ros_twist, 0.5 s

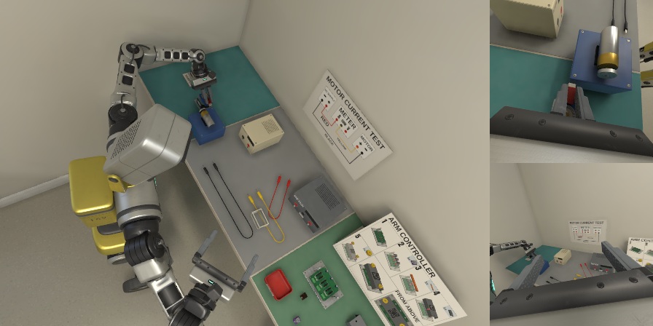R 262 -307 1364, 74 67 -7, 68 -73 11, 110. L 435 442 953, 21 -58 -78, -97 -24 -9, 15. Base. Camera 71 -427 2164, 32 37 -87, 93 -29 22

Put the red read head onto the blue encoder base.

right_twist: {linear: {x: 0.000, y: 0.000, z: 0.000}, angular: {x: 0.00, y: 0.00, z: 0.00}}
right_gripper: {position: 0.110}
left_twist: {linear: {x: 0.005, y: 0.002, z: -0.003}, angular: {x: -0.02, y: 0.14, z: 0.00}}
left_gripper: {position: 0.008}
cmd_vel: {linear: {x: 0.000, y: 0.000}, angular: {z: 0.000}}
